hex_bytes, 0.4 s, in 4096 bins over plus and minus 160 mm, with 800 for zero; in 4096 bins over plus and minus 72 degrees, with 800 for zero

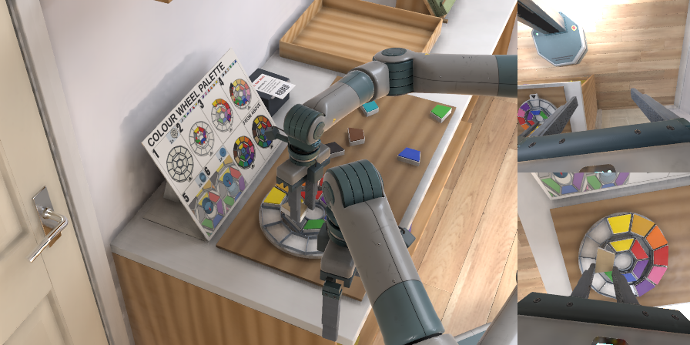R 71 1209 1164, 0 100 1, 69 -1 72, 40. L 114 968 724, 0 100 0, -38 0 -93, 128. Base. Camera 1302, -2 68 73, 100 3 0

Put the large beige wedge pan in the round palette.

73870A9358047F670CC11801804801800800800000800800800
